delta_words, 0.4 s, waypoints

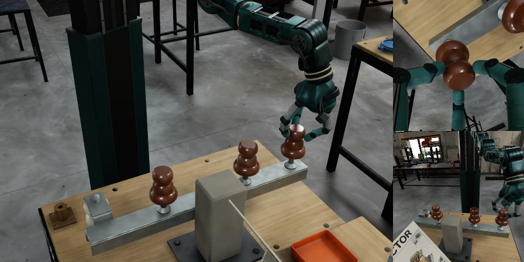R 257 634 937, -21 97 14, -82 -26 52, 44, tips 0 -30 152, 27 16 153, -26 15 152. Base. Camera 878, 1 56 83, 100 -1 0

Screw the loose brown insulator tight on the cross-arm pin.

R left 1 away 1 ccw 30 tipleft 1 open 8t500495500i503502500m496502500 B500500500
